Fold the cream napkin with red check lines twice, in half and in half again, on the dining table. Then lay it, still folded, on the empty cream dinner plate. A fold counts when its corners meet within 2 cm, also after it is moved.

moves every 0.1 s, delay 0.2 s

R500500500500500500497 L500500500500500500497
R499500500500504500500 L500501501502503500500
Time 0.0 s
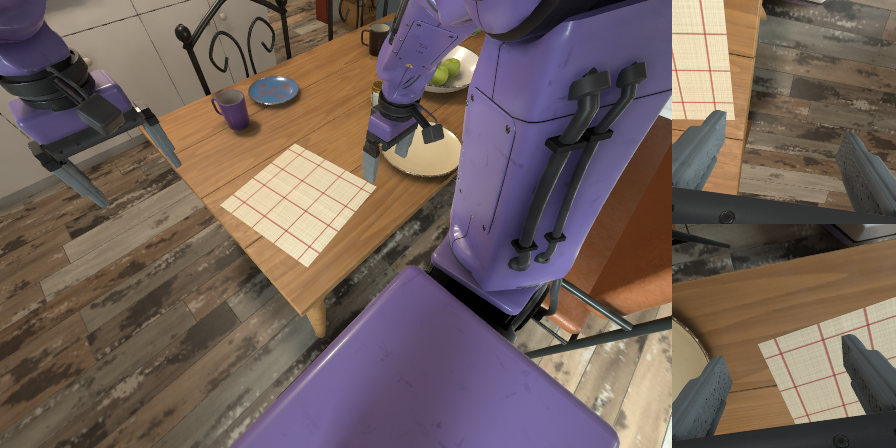C557 R525606356500600500427500431094e522502288 L428574317500600500427500431094e434513234

R498501501500509500494 L501502502504509500495
R495502504500516500500 L504506504507516501500
R491505507500522500492 L507512507509522501492
R484509513500528500500 L513524513511527501500
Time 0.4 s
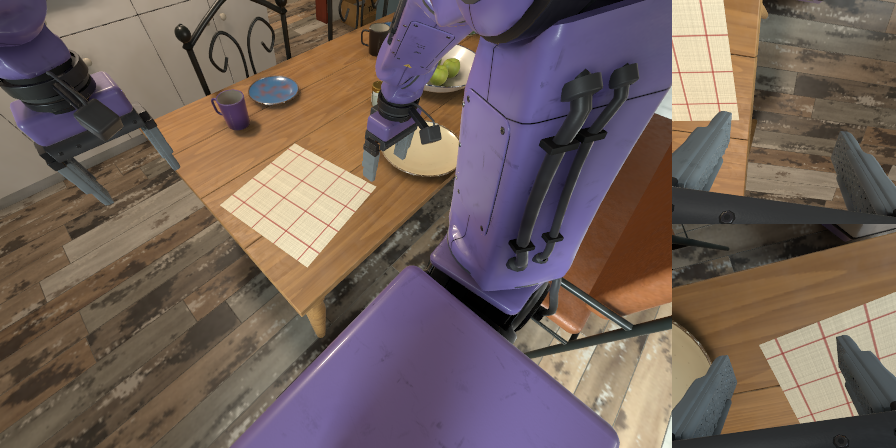C557 R525607356500600500423500436086e521502288 L428574318500600503423502436086e433513233

R476515520500533500493 L519536519513532501493
R468520527500536500500 L526548525514535501500
R462525531500537500494 L530557528515536501494
R459527533500536500500 L533562529515536500500
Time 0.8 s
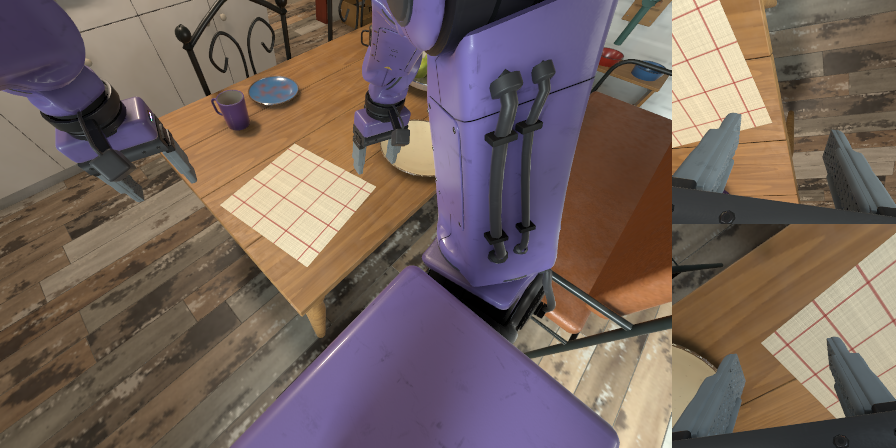C557 R519610362500600500406500466071e514505293 L433583323502599516407507465071e430513232

R458529533501535501495e467531530 L535564529515535500495e480530526
R459530533501535501500 L535565528515535500500e480536529
R460531532501535501500 L535566527515535501500e481543531
R464531529501535500500 L531562524515534501500
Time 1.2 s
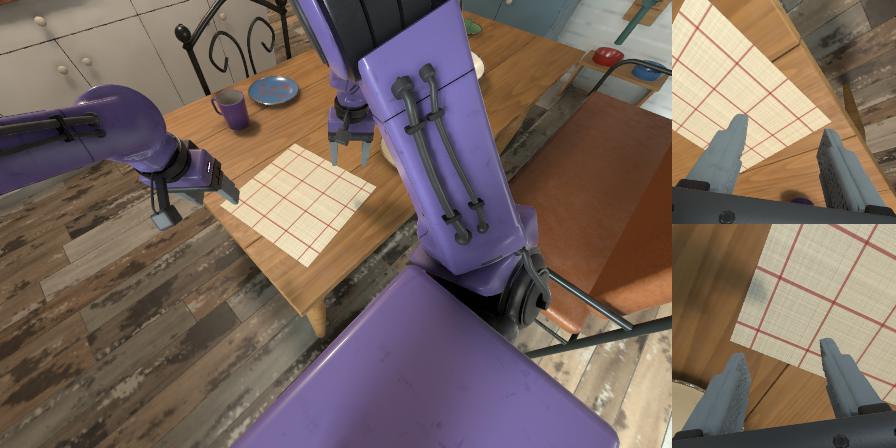C557 R505620373500600499400500509060e503514304 L444605333512595530401509509060e424520238

R469530524501534500500 L527556520515533501500
R477527518501527500500 L520547515512526500500
R484525513501519501500 L515540510508518500500
R491519508501510501500 L509528506505510500500
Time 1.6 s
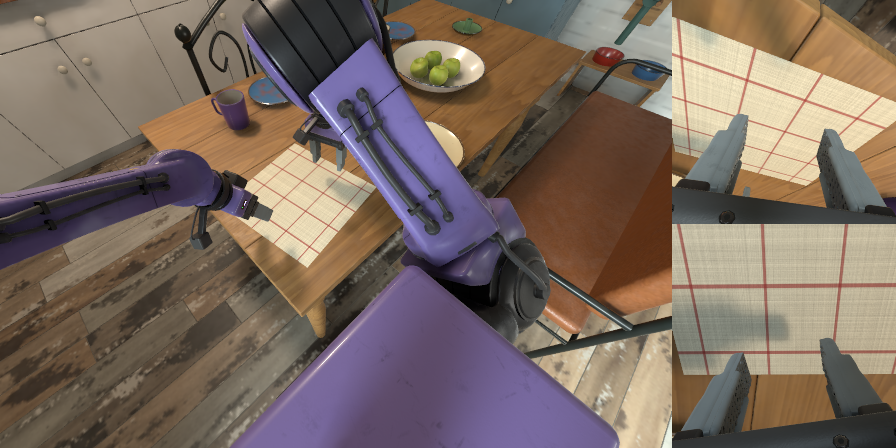C557 R493630382501600500413501549060e494526313 L455626340525589539413503549060e418535248

R496511504
L501505501
R500500499500500500500
R500499499
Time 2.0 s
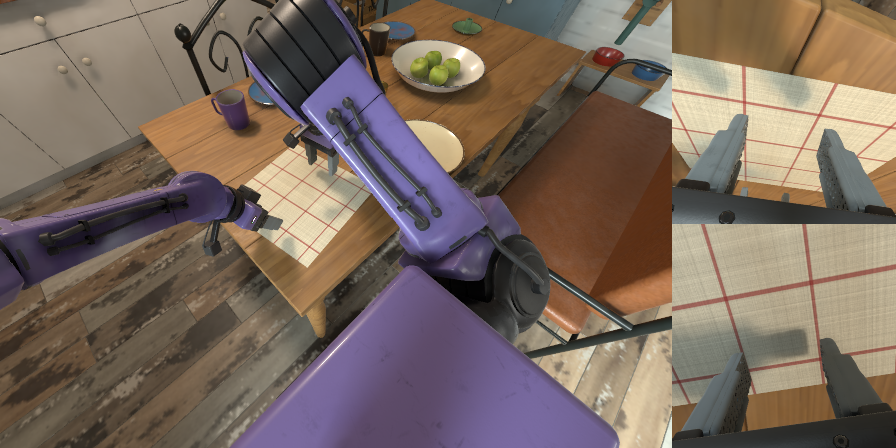C557 R490637385500600500420500560060e491533317 L458635343530587540420500560060e415545252

hold
hold
R500505501 L500505501
R499512502 L499512501
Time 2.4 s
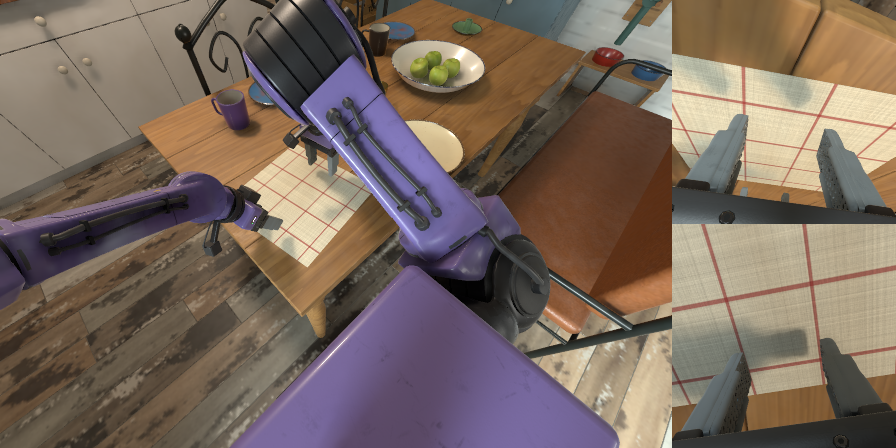C557 R490637385500600500420500560060e491533317 L458635343530587540420500560060e415546253

R499517502 L499517502
R499517502 L499517502
R500514501 L499514501
R500511500 L500512500
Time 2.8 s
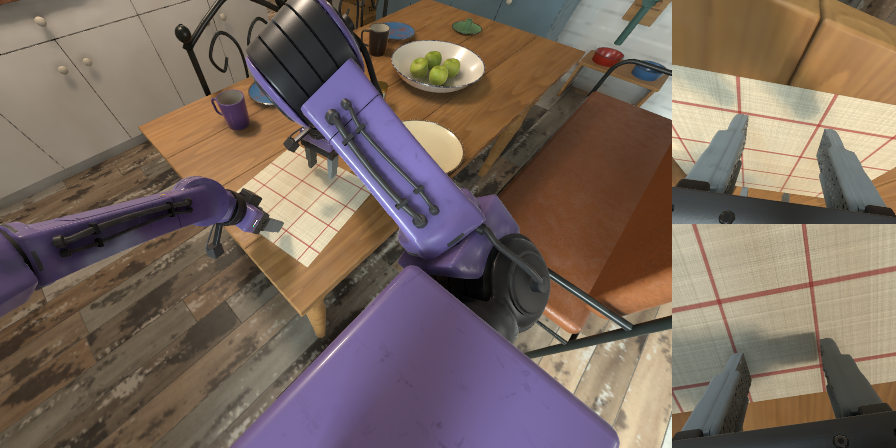C557 R489641386500600500420500560060e491535319 L458639343530587540420500560060e416548254

R500508500 L500508500
R500505500 L500505500
hold
hold
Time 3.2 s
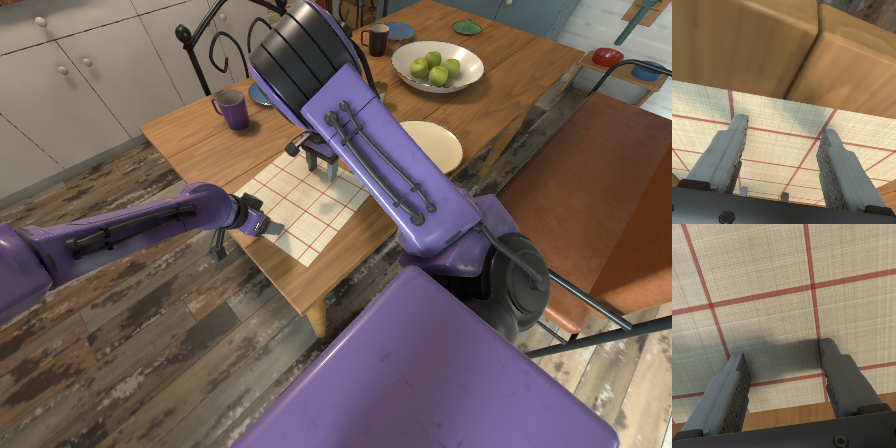C556 R489644387500600500420500560060e491537321 L457642344530586541420500560059e416550255

R504503506 L505504506
R509502512e503505507 L509502512
R513502517 L513502517
R514502519500500500495 L514502519499500500495
R514502519 L514502518
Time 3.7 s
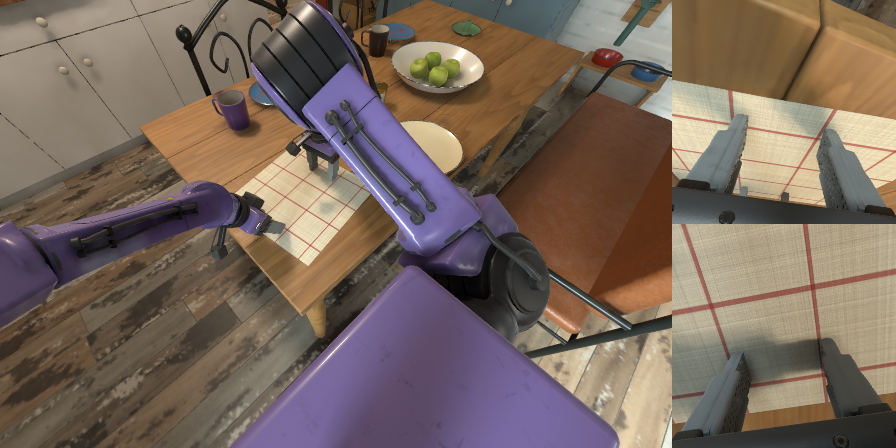C556 R490644388500600500420500560060e492538323 L459642346530586540420500560060e417551257

R513502518 L514502518500500500500
R513502518 L513502518
R513502517 L513502517
R510502513 L510502512
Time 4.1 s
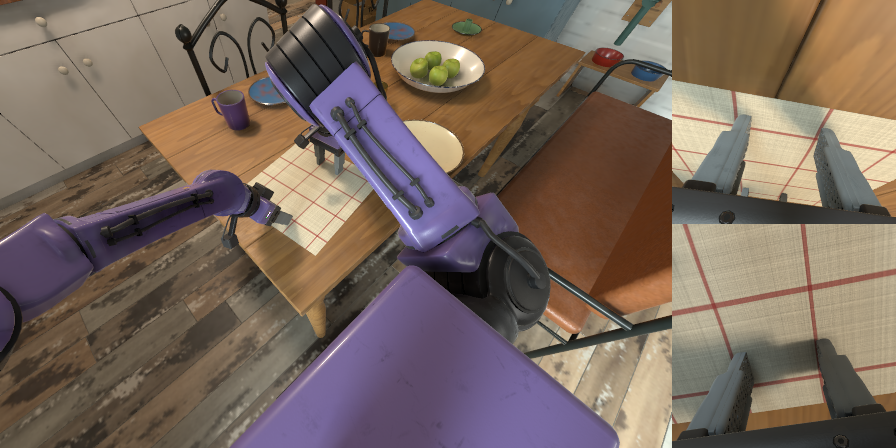C556 R495643394500600500420500560055e494540326 L463642352530587540420500560055e422555260

hold
hold
L500502501
hold
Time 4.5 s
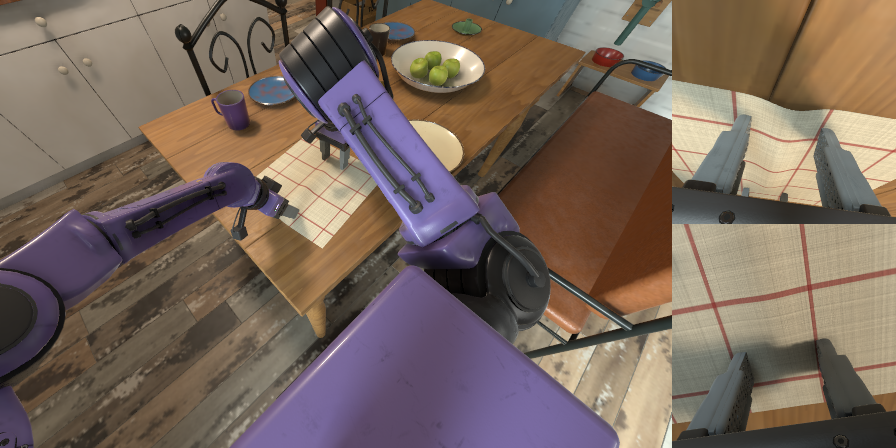C556 R498644398500600500420500560055e497541329 L466642356530587540420500560055e426558262

R500502501500501500490 L500502501500500500490
hold
hold
hold
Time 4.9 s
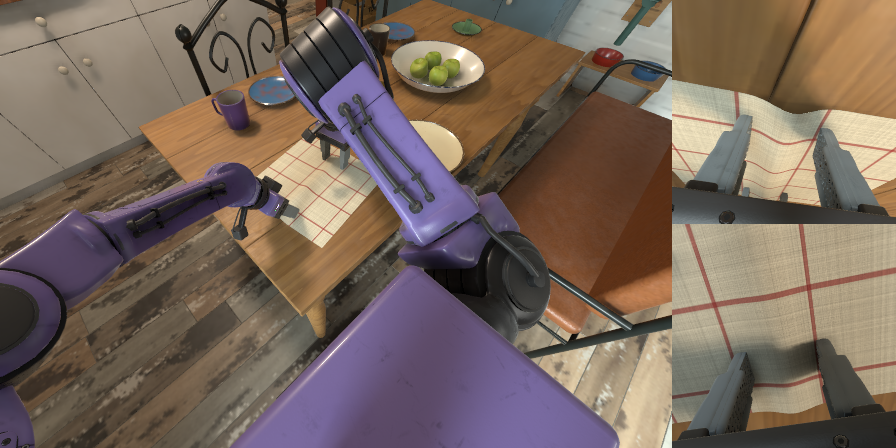C556 R498644399500600500420500560045e497541330 L466642356530586540420500560045e426559262

R500502501500500500490 L500502501500500500490
hold
R500501500500500500497 L500502501500500500497
hold
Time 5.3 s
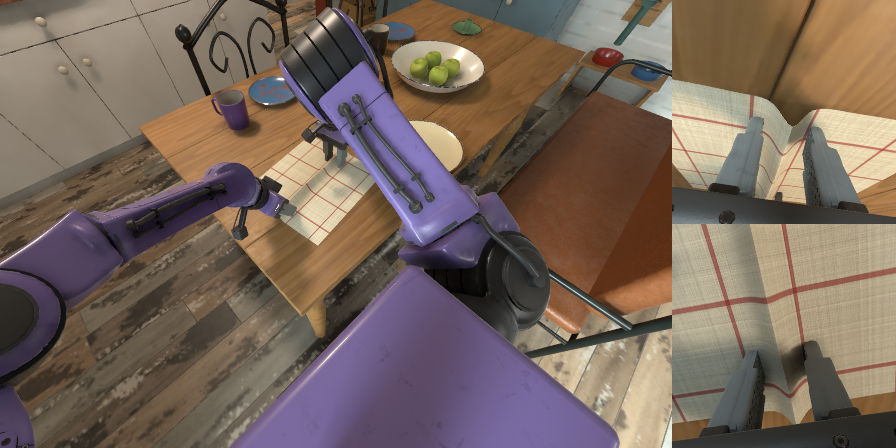C556 R498644399500600500420500560035e497541330 L466642356530586540420500560035e426559262

R500501500500500500490 L500502501499500500490
L500501501499500500490
R500500501500500500490 L500501501500500500490
R500500501500500500490 L500500500500500500490
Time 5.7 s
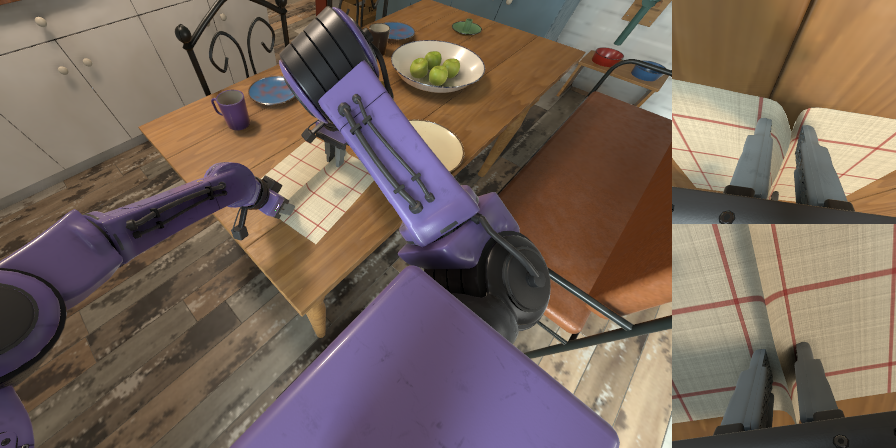C556 R498643398500600500420500560022e497541329 L466642356530586540420500560022e426559262

R500499501500500500494 L500499500500500500494
R500498500500500500494 L500499500500500500494
R499497500500500500495 L500497500500500500495
R499493499 L500493500
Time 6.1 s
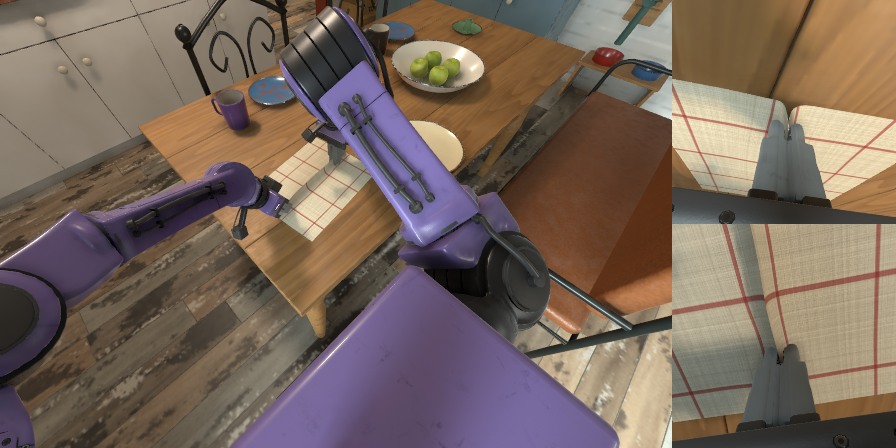C557 R498643398500600500420500560003e497541329 L467642356530587540420500560003e426559262

R500488500 L499488500
R500483500 L499483500
R500478499 L499478499
R499472499 L499472499
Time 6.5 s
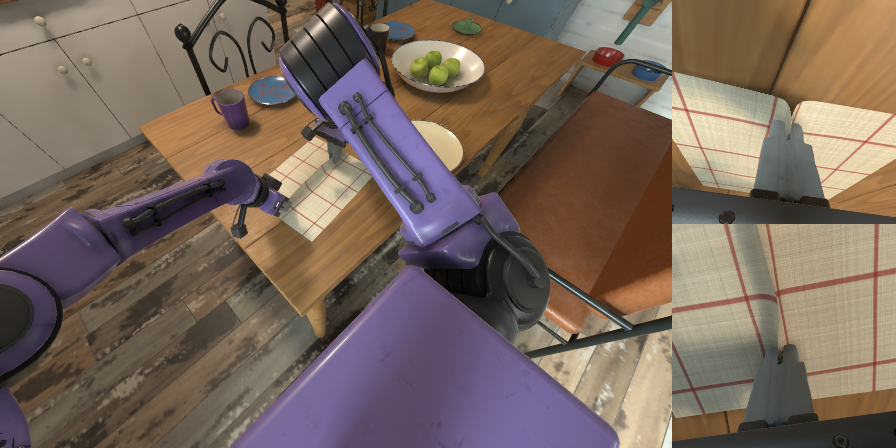C557 R498641398500600500420500560002e497540328 L467640356530587540420500560002e426557261

R499466498e500484488 L499466498
R497460497e500482486 L497460497
R495455495e501480483 L495455495e492477489
R491453493500500501500e502479481 L492453493500500501500e490475486
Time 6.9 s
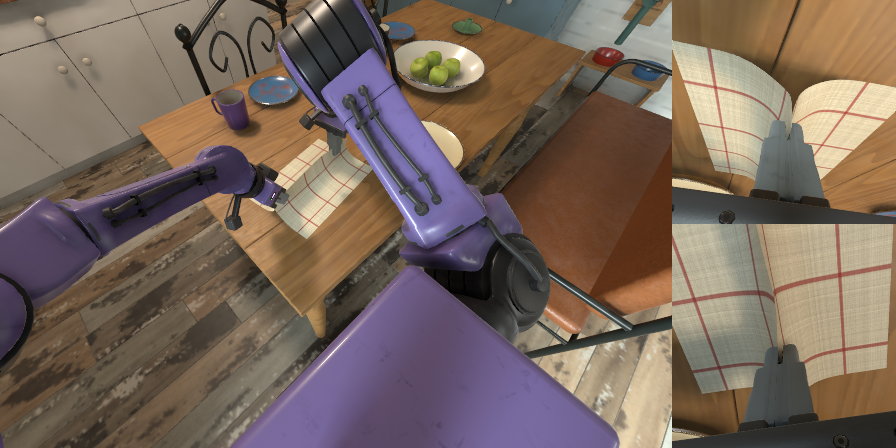C557 R498632398500600500420500560002e498535325 L466631355530587540420500560002e425552259

R488454491501500502500 L488454490501500502500
R484462487504500506500 L484462487504500506500
R480471485507500510500 L481471484507500510500
R478484482508500511500 L479485482508500511500
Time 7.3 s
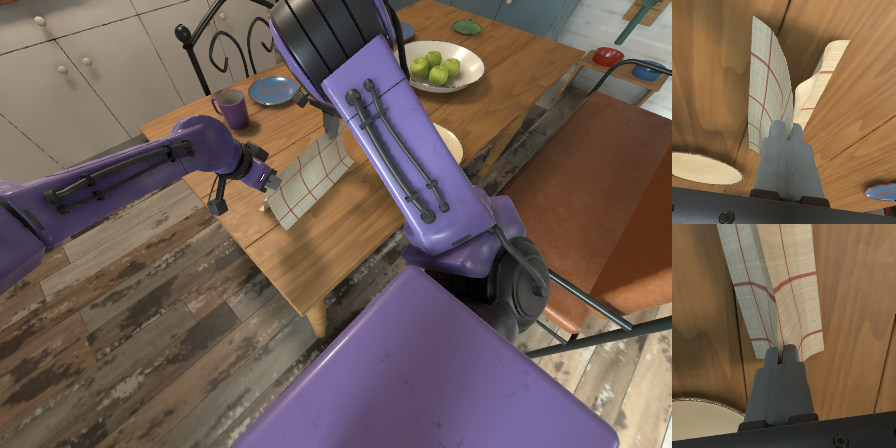C557 R495617396499600501420499560002e498528319 L464615353529587541420499560002e422543255

R479494483506500509500 L479495482506500509500
R485501488504500505500 L485501487503500505500
hold
hold
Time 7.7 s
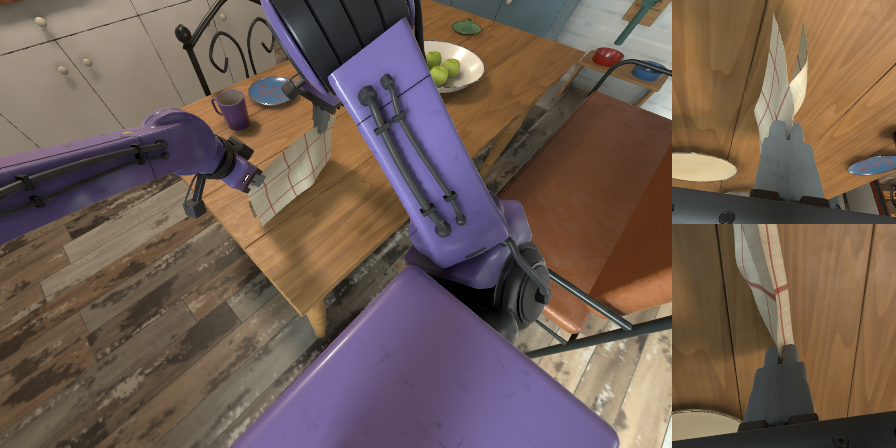C556 R488609391488599509421485559002e498520310 L457608348520586548421485559002e420531247

hold
hold
L500500500
hold
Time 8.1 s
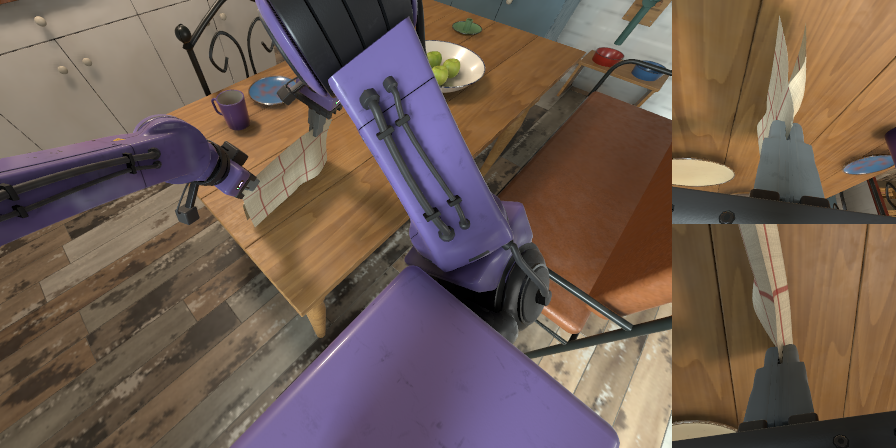C557 R486610389486598510421483559002e498519307 L455608346518586549421483559002e420530245

hold
hold
hold
hold
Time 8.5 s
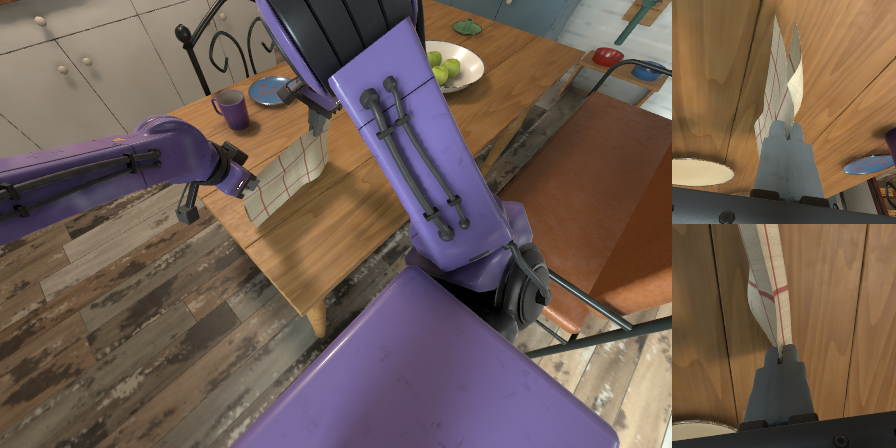C557 R486610389486598511421483559002e498519308 L455608346518586549421483559002e420530246

hold
hold
Le489509500
Le479518500
Le471527501
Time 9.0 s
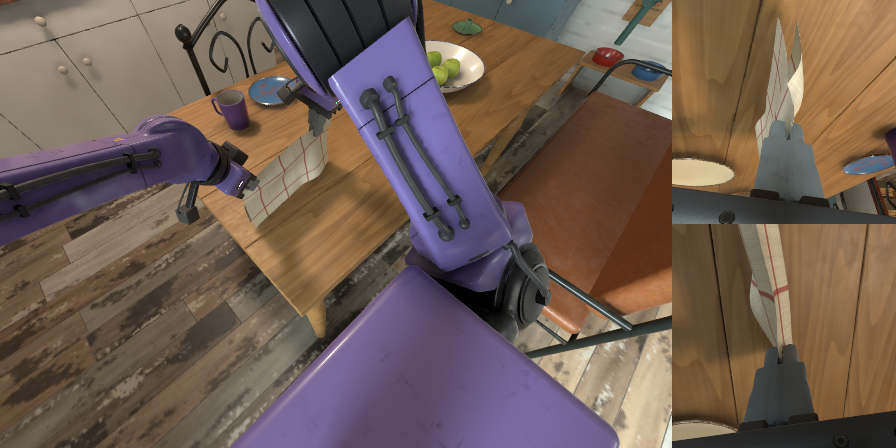C557 R486610389486598511421483559002e498519308 L455608346518586549421483559002e420530246

L499500500501500500500e470532501
L500500500e471537502
Le474542503
Le477546503
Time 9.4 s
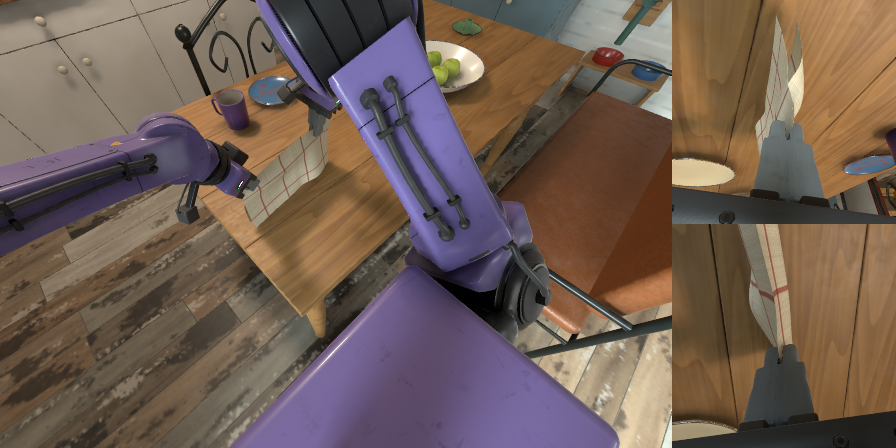C557 R486610389486598511421483559002e498519308 L455608346518586549421483559002e412538246

Le481549504
Le486552505
Le491553505
Le496554505
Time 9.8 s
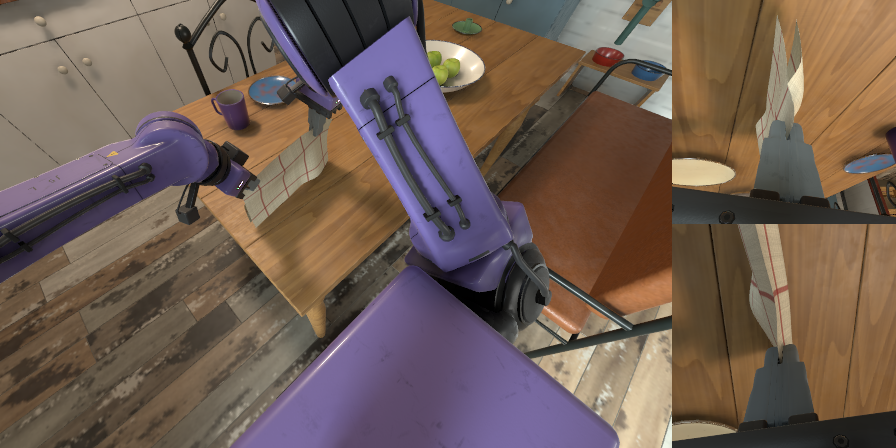C557 R486610389486598511421483559002e498519308 L455608346518585549421483559002e403553247

R504505496503500504500e504496497 L504505497503500504500e499539502
R510511492506500509500e512490495 L511511492506500508500e499521500
R517518487509500513500 L519518487509500513500e499506500
R522521485510500515500 L523521483511500515500e500500501
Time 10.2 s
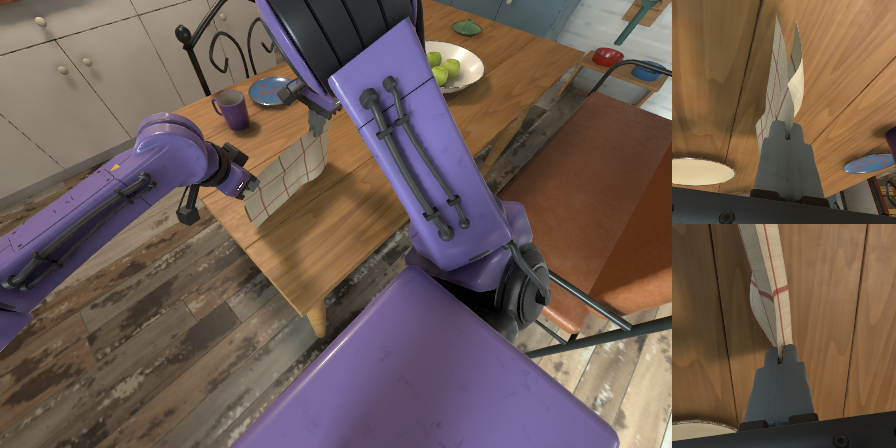C557 R487611389485598511421482559002e499519307 L455609346517585549421482559002e401571248

R524525483511500515500 L525526482511500515500e503500504
R524527483511500514500e534487508 L524528482510500514500e506503506
R524527483510500513500e571487524 L524529483510500513500e510505509
R524527483510500512500e584493530 L523528482509500513500e513507511
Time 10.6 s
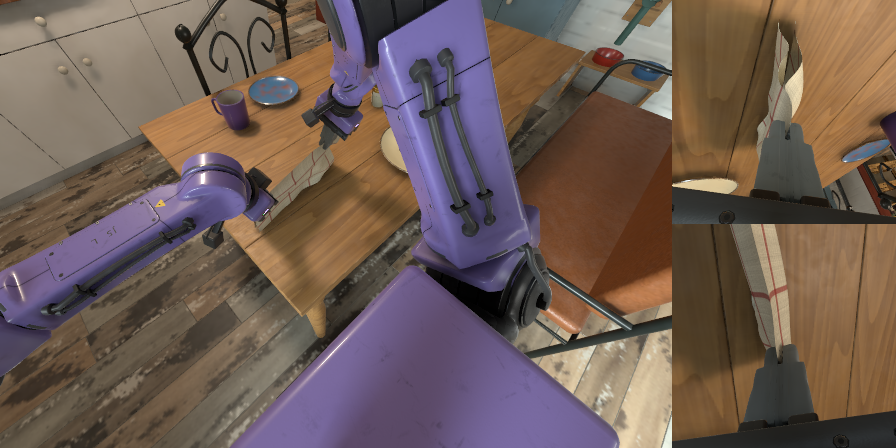C557 R493617384469592522426462556002e509512308 L462615341504580560426462555002e401572248

R522528481509499512500e582501532 L524528482509500513500e516508513
R523529481509499512500e544511526 L526528482509500513500e520510514
R523528482509499512500e523516526 L524528483509500513500e523511515
R522526485510500511500 L521527483509500512500e524513515
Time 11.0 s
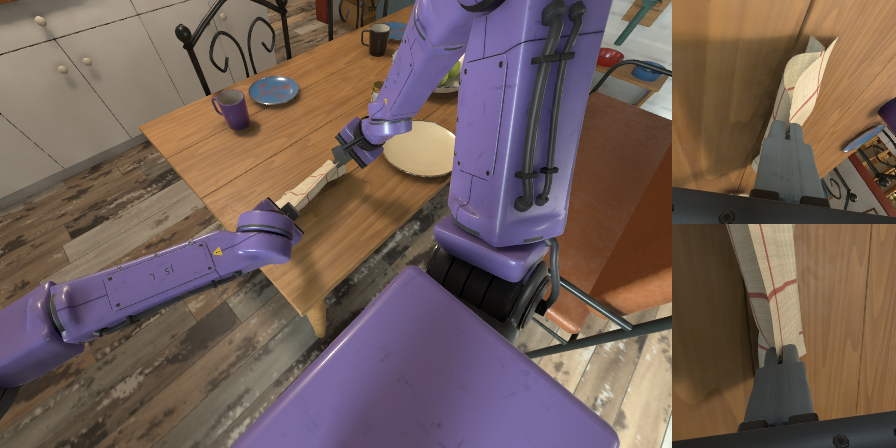C557 R501627378455583533434444550002e534510316 L470625335492572569433445550002e405574252

R522523486508500508500 L521524484507500509500e523513513
R521521488 L520521486e518514509
R514513491502500502500 L514514490501500502500
R506507495
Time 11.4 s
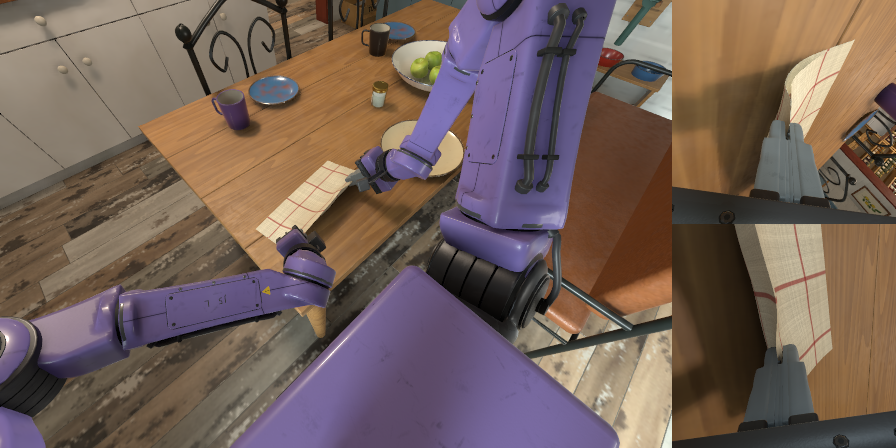C557 R509636372444572541442431543002e542516325 L478635329482563576442431543002e413579257

R501501498
hold
hold
R500500500500500500512 L500500500500500500512
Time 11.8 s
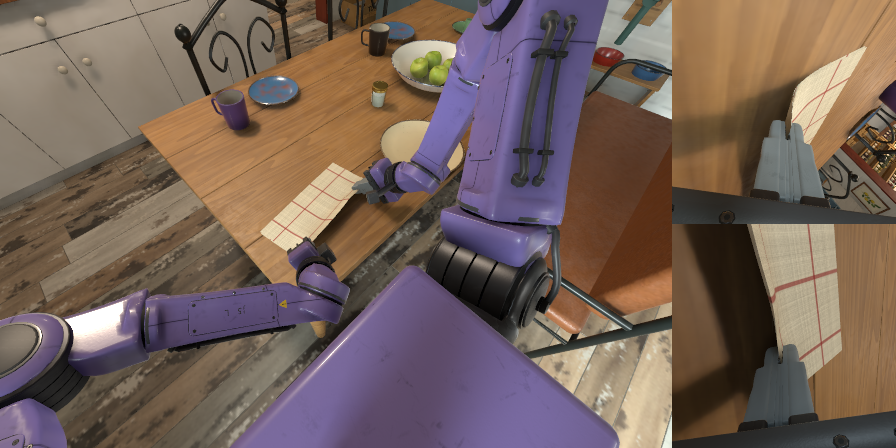C557 R512640370443571542443429542002e544519328 L482638326481561577443429542002e416581258

L500500500
hold
hold
hold
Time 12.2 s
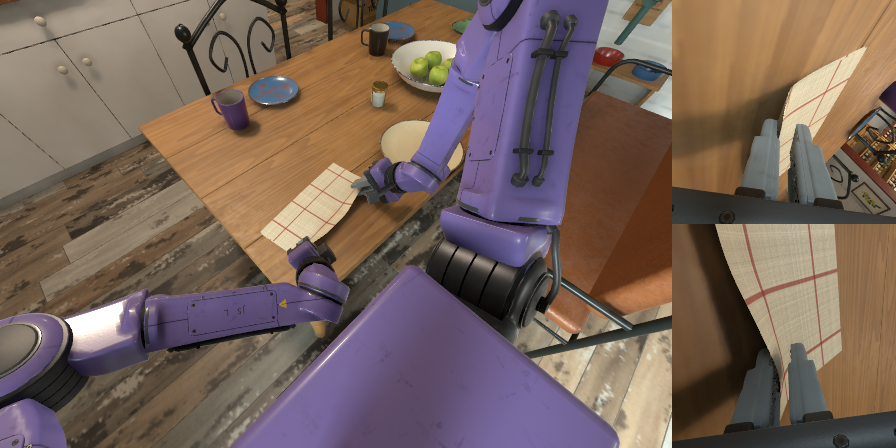C557 R512640370443571542443429542014e544519328 L481638326481562576443430543014e416581258

R503497497 L504497497
R508494494 L508494494
R512491491e497491491 L513491490
R515489489500501500500e490490489 L515489488
R514489490497506499500e483488486 L513488488498499499500
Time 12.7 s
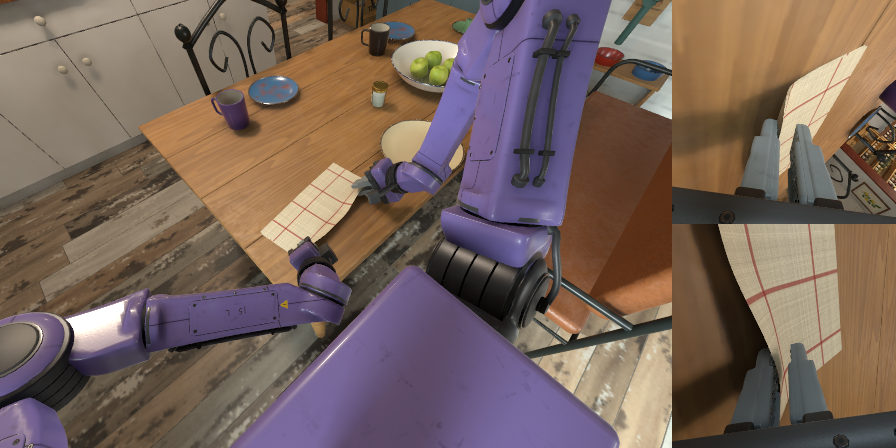C557 R513639369443571542443429542014e544518327 L483638325481562576443430543014e416581258

R510489492493513499500e473486482 L508487490495499498500
R504489494488520498500e469483475 L499483489492498497500
R497488495484526498509e460482468 L491478486490498496500
R489487496482529497500e463482462 L480472483488497496500
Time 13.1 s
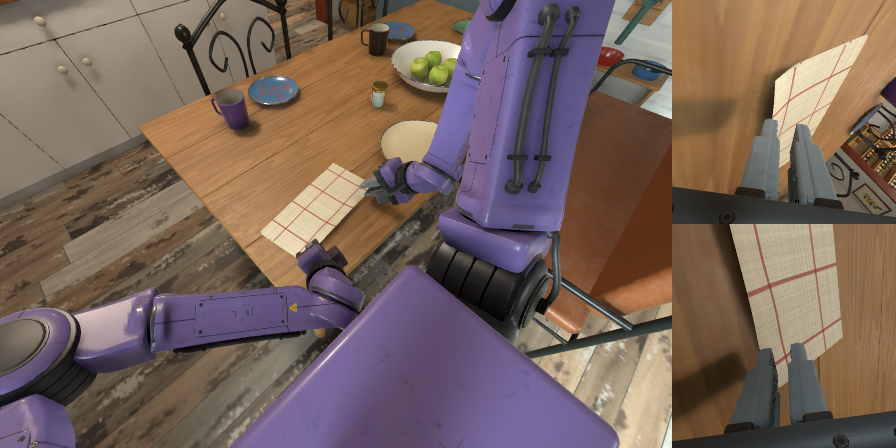C557 R518635365446572543446431548014e539514322 L487634322481563575442431544014e418580259

R482487495482532497509e463484458 L471467482487497495500
R474489495482532497500e481486462 L462463481487496495500
R470491495481532497508e517488479 L456461481487497495500
R467492498483531497500e558495505 L452461481487497496500
